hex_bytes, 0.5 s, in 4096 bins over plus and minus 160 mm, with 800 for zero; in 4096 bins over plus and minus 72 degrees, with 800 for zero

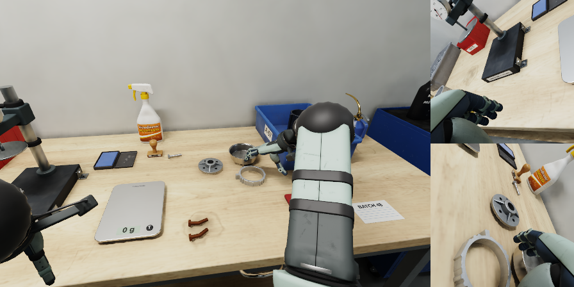R 169 452 601, 0 100 0, -82 0 57, 81, tips 13 -30 90, 18 110 90, 3 110 92, -11 111 88. L -290 342 211, 0 100 0, 80 0 -61, 81, tips 13 10 103, 18 -89 104, 3 -89 105, -11 -90 102. Camera 513, 0 51 86, 100 0 0

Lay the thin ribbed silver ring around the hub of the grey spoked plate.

8409C580780580164F000800800800800800800800800800800800800800800800800800800000800800800800800800800800800800800800
